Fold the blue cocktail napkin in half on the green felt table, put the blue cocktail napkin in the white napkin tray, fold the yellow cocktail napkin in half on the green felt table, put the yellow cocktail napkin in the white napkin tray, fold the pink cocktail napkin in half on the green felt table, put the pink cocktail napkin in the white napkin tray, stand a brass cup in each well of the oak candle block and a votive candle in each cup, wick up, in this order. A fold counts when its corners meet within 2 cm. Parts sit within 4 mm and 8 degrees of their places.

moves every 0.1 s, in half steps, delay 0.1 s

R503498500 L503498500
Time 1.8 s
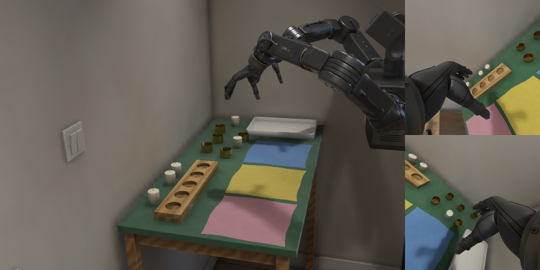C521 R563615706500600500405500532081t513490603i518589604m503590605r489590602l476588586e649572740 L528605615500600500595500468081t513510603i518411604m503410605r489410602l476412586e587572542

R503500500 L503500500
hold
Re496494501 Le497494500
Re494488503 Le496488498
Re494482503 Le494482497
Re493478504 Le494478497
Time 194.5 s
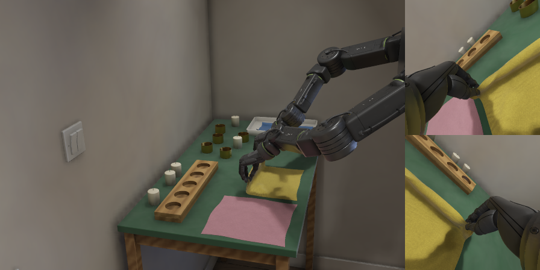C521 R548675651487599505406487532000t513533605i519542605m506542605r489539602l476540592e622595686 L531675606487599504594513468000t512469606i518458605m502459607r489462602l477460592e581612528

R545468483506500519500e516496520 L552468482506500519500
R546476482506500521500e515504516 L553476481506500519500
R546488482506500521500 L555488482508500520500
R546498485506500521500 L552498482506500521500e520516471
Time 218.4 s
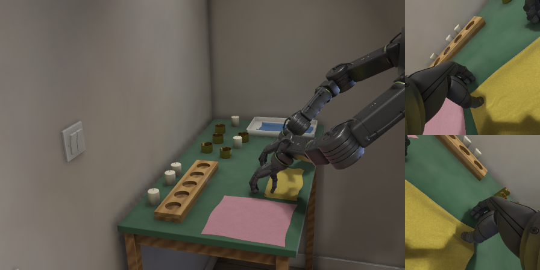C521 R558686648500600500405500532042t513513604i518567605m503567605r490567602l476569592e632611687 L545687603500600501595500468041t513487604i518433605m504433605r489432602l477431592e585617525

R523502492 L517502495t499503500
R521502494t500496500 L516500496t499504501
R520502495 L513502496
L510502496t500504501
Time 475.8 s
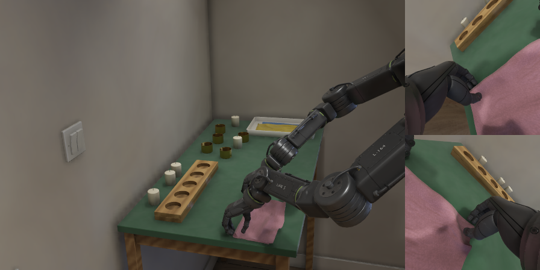C521 R533686586500600500405500532016t513524605i517552606m504553605r490554602l476555592e612615621 L516687541500600500595500468018t513477604i517446605m503447605r490448602l477445592e569624467

R513502496t500504500i500494500m500495500r500495500l500495500 L513500496t500497501i500505500m500505500r500506500l500505500
R513502496t500504500i500493500m500494500r500495500l500495500 L513500496t500498501i500505500m500505500r500506500l500505500
Rt500504500i500493499m500494499r500495500l500495500 L510502496t500497501i500505500m500506500r500506500l500505500
Rt500504500i500491498m500494499r500495500l500495500 Lt500496500i500506500m500506500r500506499l500505500
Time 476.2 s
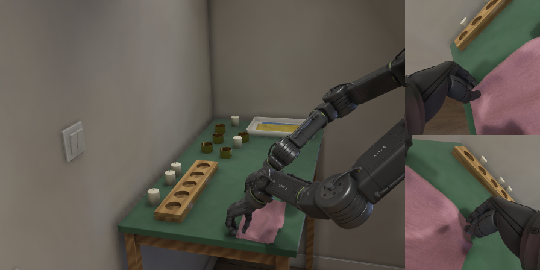C521 R534686585500600500405500532005t513529604i518547607m503547606r490548602l477548592e612615622 L518686541500600500595500468008t513472605i517451606m503452606r490455603l477451592e570624465

Rt500505500m500494499r500495500l500495500 Lt500495500i500507499m500507499r500506499l500505500
Rt500505500m500498499r500495500l500495500 Lt500493500i500508499m500502499l500505500
Rt500506500r500495500l500495500 L503502497t500493500i500508498r500502500l501505500
Rt500507500r500496500 Lt500497499i500506498
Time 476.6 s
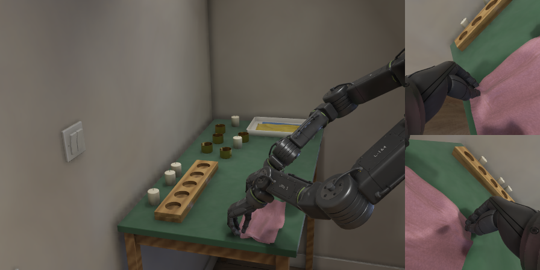C521 R535686585500600500405500532000t512531605i518540605m503546606r490542603l476542592e613615622 L518686541500600500595500468003t513470606i518454607m503455606r490462602l476458592e570624465

Rt500508499 L501502499t501484494i499511496m500508497
Rt501511497i499496499m500496499 Lt503473487i498516493m501512495
Rt502523491i498488495m501492497 Lt505464480i497519490m501513494
Rt504533483i497482491m501488495 Lt505465481
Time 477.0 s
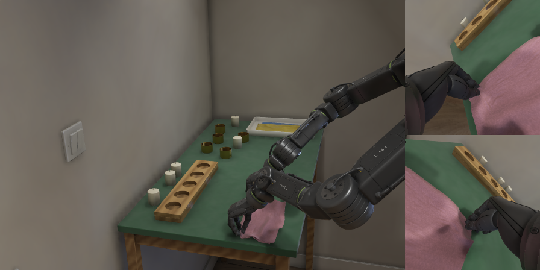C521 R535686585500600500405500532000t512535606i518541605m503546606r490539603l476540592e613615622 L518686541500600500595500468000t512468605i517458605m503457606r490462602l477460592e570624465

Rt505535481i496481490m501489495
Rt505529483i495485492
hold
R501500499
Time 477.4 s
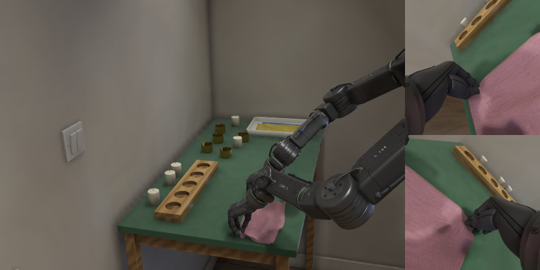C521 R535687585500600500405500532000t512543603i519538604m505543605r490539602l476540592e613615622 L518686541500600500595500468000t513467605i519456606m508456606r490462602l477460592e570624465

hold
hold
Ri497484491
hold
hold
Ri497484491
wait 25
R501494499
R500490500
R497484500
R499480501
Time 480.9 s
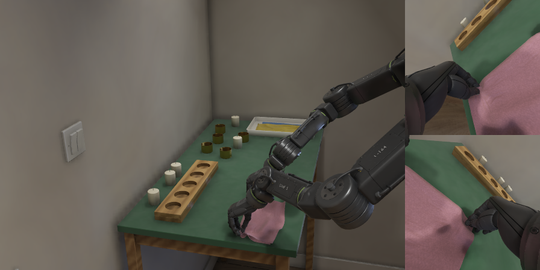C521 R535686585500600500405500532000t512543603i518538604m505543605r490539602l476540592e613615622 L518686541500600500595500468000t513467605i519456606m507456606r490462602l477460592e570624465

R500480500
R500484500
hold
Rt501495501i500503501m498499500r500504500l500504500
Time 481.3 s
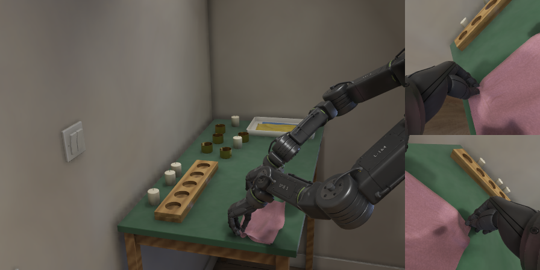C521 R534683585500600500405500532000t512543603i518538604m505543605r490539602l476540592e613614623 L518686541500600500595500468000t513467605i519456606m508456606r490462602l477460592e570624465

Rt500495500i501504501m497500500
Rt500494500m498500500
Rt500498500i501502501
Rt500500499i501501501m500499500
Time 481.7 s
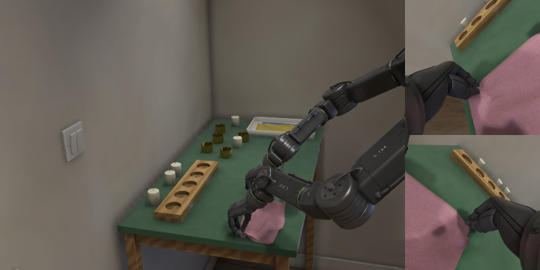C521 R534683585500600500405500532000t511541603i519539604m503543606r490542602l476543592e613614623 L518686541500600500595500468000t513467605i519456606m508456606r490462602l477460592e570624465

R500496497t500498500i501503501m499501500r499502500l500502500
R499494496500498500500t500488501i502511503m499509501r499510501l499509501
R496490493500494500500t499477502i502521503m499518502r499520501l499516501
R493486490500492500500t500475501i502524502m500516501r501515500l500518500
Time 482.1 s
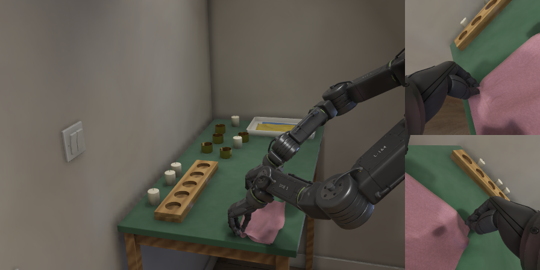C521 R534682585500600500405500532000t510539602i519540605m502546606r489545603l476546592e612613623 L518686541500600500595500468000t513467605i519456606m508456606r490462602l477460592e570624465

R489484488499490501500t500483500i500517500m501511499r501507499l501513499
R486486485499490501500t501492500i499506498m501507499r500506499l501507499
R486492485500490500500i498504498m501504499l501504499
R488496484501490501500t501499501l501502500
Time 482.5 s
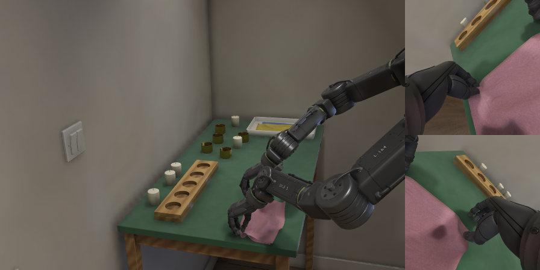C521 R532680583500600500404500527035t510515603i520562607m502563606r490560603l476564592e611612623 L518686541500600500595500468000t513467605i519456606m508456606r490462602l477460592e570624465

R488498484500490500500r500501500
R487498482500488500500t501501501
R487498480500490500500t501501500
R487498482500490500500t502501500i499500499m501499499
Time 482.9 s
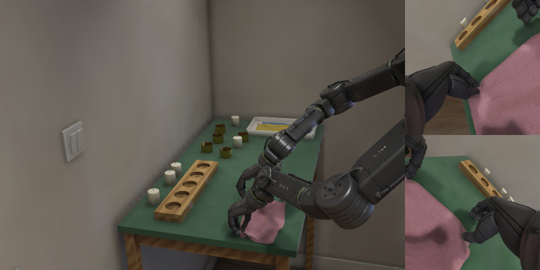C521 R530680581500600500402500522038t511514604i519564606m503565606r489564602l477566592e609612621 L518686541500600500595500468000t513467605i519456606m508456606r490462602l477460592e570624465

R489498485500492500500i499500500
R492498488t501500500
R495498491500496500500
hold
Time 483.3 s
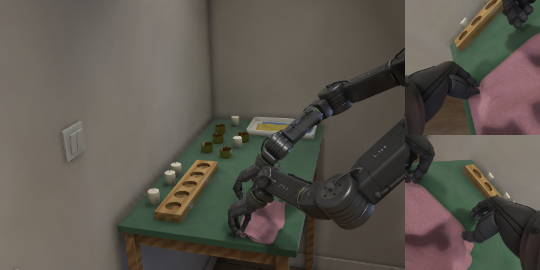C521 R528680578500600500401500517036t513515604i518564605m504564605r489564602l477566592e608612619 L518686541500600500595500468000t513467605i519456606m508456606r490462602l477460592e570624465

hold
hold
hold
R501504499
R501508499
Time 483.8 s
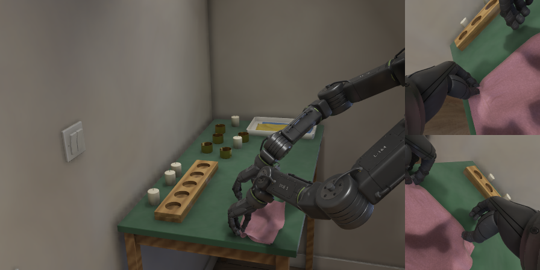C521 R527680578500600500401500516036t513515604i518564606m504564605r489564602l477566592e607612619 L518686541500600500595500468000t513467605i519456606m508456606r490462602l477460592e570624465

R501516499
R503520500500500503500
R503524500
R504522499e498506491
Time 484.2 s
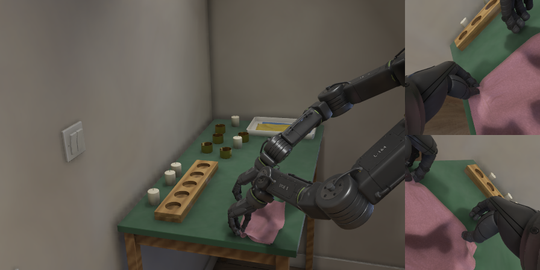C521 R527683578500600500401500516036t513515604i518564606m504564605r489564602l477566592e607613618 L518686541500600500595500468000t513467605i519456606m508456606r490462602l477460592e570624465

R503518497
R501512499
R501508499
hold
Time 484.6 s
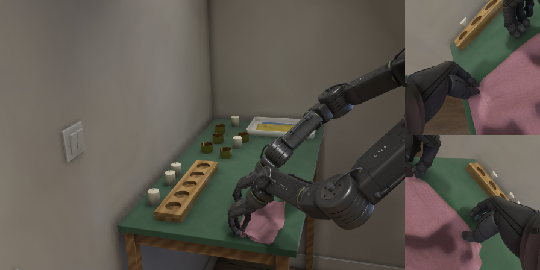C521 R527686577499600500401499516036t513515604i518564606m504564605r489564602l477566592e607614617 L518686541500600500595500468000t513467605i519456606m508456606r490462602l477460592e570624465

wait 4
R503500500
R503502500
R501504501
hold
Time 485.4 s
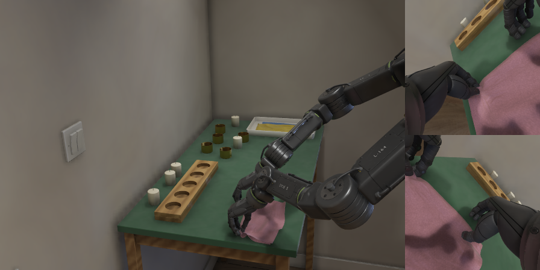C521 R527686577499600500401499516036t513515604i518564606m504564605r489564602l477566592e607614616 L518686541500600500595500468000t513467605i519456606m508456606r490462602l477460592e570624465

R503504500
hold
R503502500
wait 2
R503502500t500504501i500494500m500496501r500494500l500496500
R507502499
R510502499t500505500i500494500m500495500r500494500l500496500
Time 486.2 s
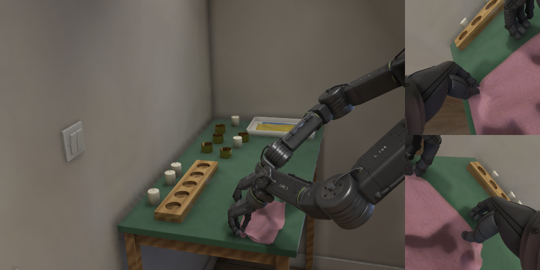C521 R527686577499600500401499516035t513515604i518563606m504563605r489563602l477565592e607614616 L518686541500600500595500468000t513467605i519456606m508456606r490462602l477460592e570624465

R510504499t500506500i500494500m500494500r500494500l500496500
R510502499t500506500i500494500m500494500r500494500l500496500
R511502498t500505500i500494500m500495500r500494500l500496500
R513502499t500506500i500494500m500494500r500494500l500495500
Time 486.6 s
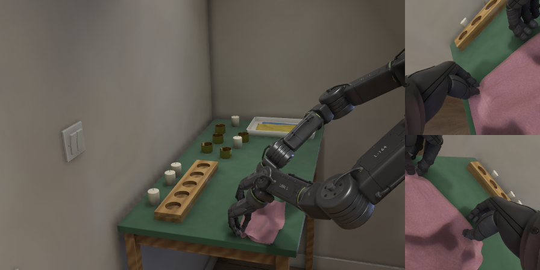C521 R528686577499600500401499516022t513520605i518555606m504556606r489555603l477560592e608614617 L518686541500600500595500468000t513467605i519456606m508456606r490462602l477460592e570624465

R513502499t500506500i500494500m500494500r500494500l500495500
R513502499t500505500i500493500m500494500r500494500l500495500
R513502499t500506500i500493500m500494500r500494500l500494500
R511502498t500506500i500491499m500494500r500494500l500494500
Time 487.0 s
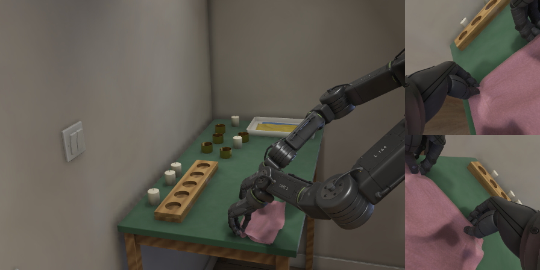C521 R530686577499600500401499516010t513527605i518549606m504549606r489547603l477554592e609615618 L518686541500600500595500468000t513467605i519456606m508456606r490462602l477460592e570624465

Rt500506499i500490497m500494499r500494499l500494500
R507504499t499507499m500497498r500494499l500494500
Rt500506499l500494500
Rt500507500m500499499l500494500
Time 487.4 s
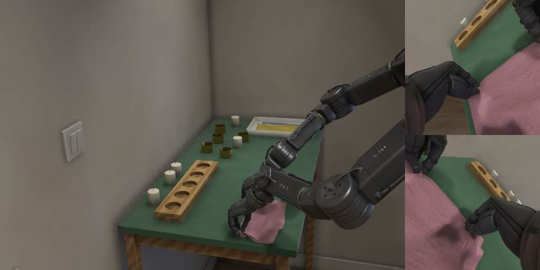C521 R531686577499600500401499516000t513531605i518539604m504546606r489540602l476546592e609615619 L518686541500600500595500468000t513467605i519456606m508456606r490462602l477460592e570624465

Rt500507500l501495500
R503502500t500509499
Rt501516494i499493497m500496498
Rt503529487i497487493m500491496
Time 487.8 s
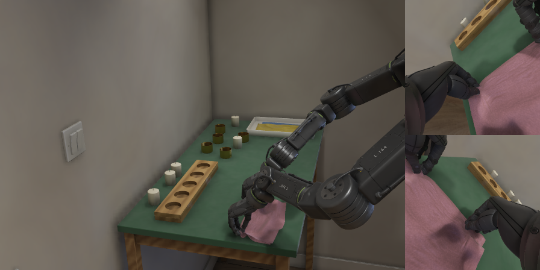C521 R531686577499600500401499516000t512533606i518540605m503546606r489538602l477540592e609615619 L518686541500600500595500468000t513467605i519456606m508456606r490462602l477460592e570624465

Rt505538480i496482491m501488495
Rt506533482
hold
Rt505527484
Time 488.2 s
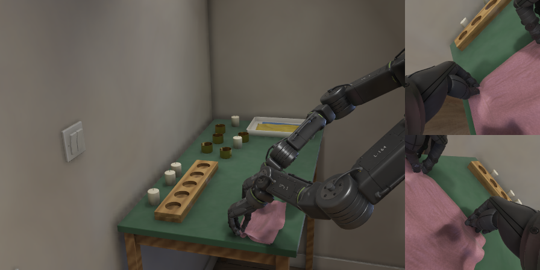C521 R531687577499600500401499516000t511543603i518538604m504544605r489538602l477540592e610615619 L518686541500600500595500468000t513467605i519456606m508456606r490462602l477460592e570624465

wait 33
R501494499
R501488499
R501478499
R503472500
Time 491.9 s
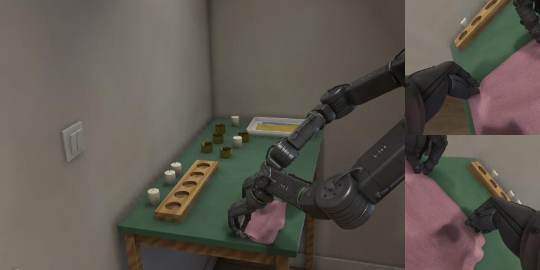C521 R531686577499600500401499516000t511543603i518538604m505544606r489538602l477540592e610615619 L518686541500600500595500468000t513467605i519456606m508456606r490462602l477460592e570624465

R503474500
R501478499
R500486500t501494501i500503501m498499500r500504500l500504500
Rt500494501
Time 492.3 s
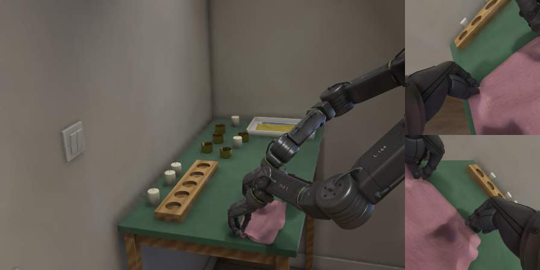C521 R531682577499600500401499516000t511543603i518538604m505544606r489538602l477540592e610613620 L518686541500600500595500468000t513467605i519456606m508456606r490462602l477460592e570624465

Rt500495500i501503501m498500500
R503498500t501499499i501501500m499499499
Rt501500499
Rt501501499
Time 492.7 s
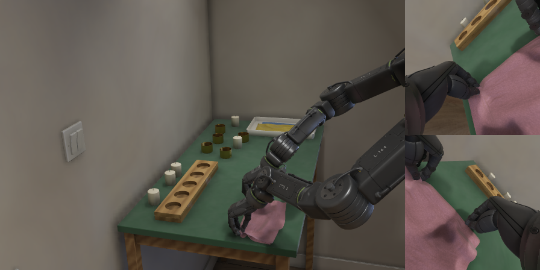C521 R531681577499600500401499516000t510540603i519539604m502544606r489542602l477543592e610613621 L518686541500600500595500468000t513467605i519456606m508456606r490462602l477460592e570624465

Rt500490501i501507502m501508500r501506500l500506500
Rl498512502
Rt501491502m501507500r501508501l498512502
Ri499507501m500509500r501510502l499512501
Ri499507501m500509501r501510502l500513500
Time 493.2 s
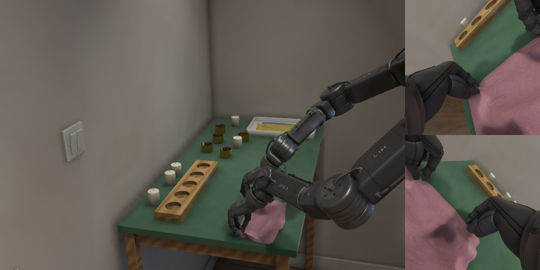C521 R531681577499600500401499516004t510532603i520545606m503552605r490548602l475554594e610613621 L518686541500600500595500468000t513467605i519456606m508456606r490462602l477460592e570624465

Ri498507501m500510501r500510501l501513499
Rt501500501i498506500m501510501r500510501l502513498
Ri498506500m500509500r499510500l502510497
Ri499507500m500509500r499510500
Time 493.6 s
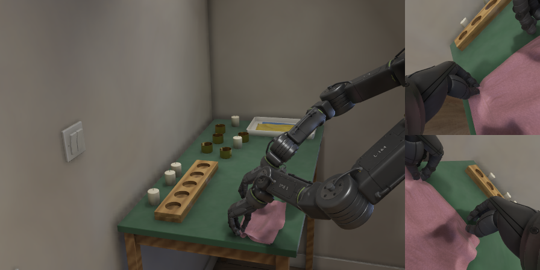C521 R531681577499600500401499516015t511530604i518553607m503563606r491560604l476569593e610613621 L518686541500600500595500468000t513467605i519456606m508456606r490462602l477460592e570624465

Ri500509500m500509499r499509499l500508497
Ri500509500m500509499r500509499
Ri500510500m500507499r500509498
Ri500510499
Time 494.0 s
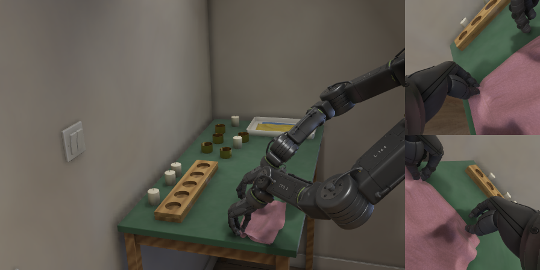C521 R531681577499600500401499516026t512530605i517563607m503575606r490572603l478577591e610613621 L518686541500600500595500468000t513467605i519456606m508456606r490462602l477460592e570624465

Ri501510499
Ri501507499
Ri500506499
hold
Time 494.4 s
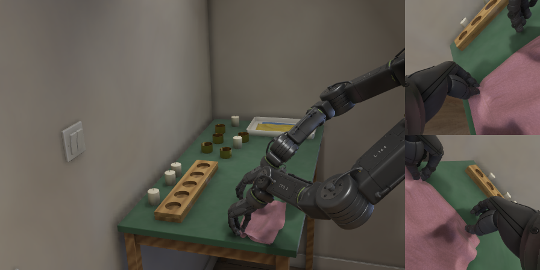C521 R531681577499600500401499516034t512530605i518575606m503579605r490579602l477578590e610613621 L518686541500600500595500468000t513467605i519456606m508456606r490462602l477460592e570624465

hold
Ri500501500
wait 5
R503502500
R503506500500500497500
